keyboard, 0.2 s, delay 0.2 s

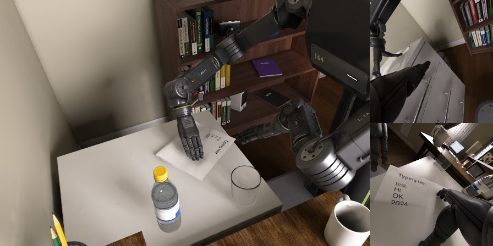R -22 723 716, -1 100 -1, 32 0 -95, 81, tips 13 -31 89, 18 110 89, 3 111 90, -11 111 87, -26 105 69. L 229 767 753, 0 100 0, 94 0 -34, 25, tips 47 -87 62, 22 -121 81, 4 -129 86, -15 -122 82, -34 -103 71. Camera 1419, -5 65 76, 100 7 0

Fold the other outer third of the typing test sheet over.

R> d12 r1 w1 q13 L> x1
